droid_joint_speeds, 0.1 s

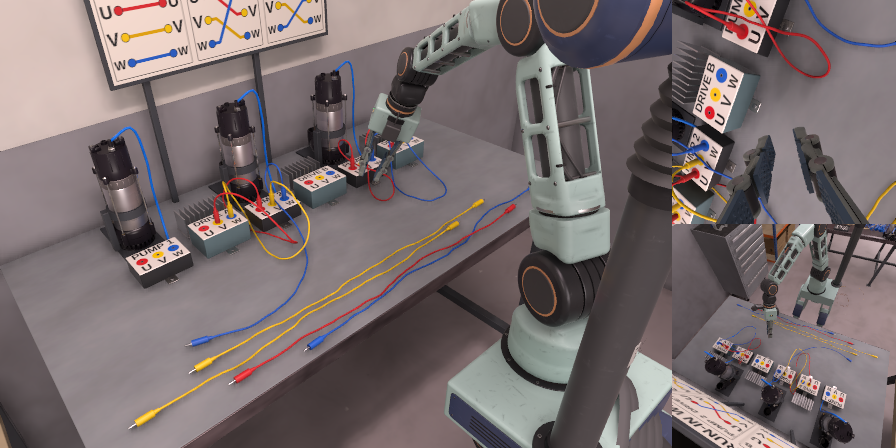R joints 20 19 2 102 17 39 19, 582 -127 136, 39 8 -92, -69 -63 -35, 25. Torso joints 244. Base. Camera -204 596 715, 65 -51 -56, -63 -77 -4

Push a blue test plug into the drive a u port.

[-0.38, -0.09, 0.02, 0.16, 0.17, 0.25, 0.95, 0.82, 0.000, 0.000, 0.000, 0.00]
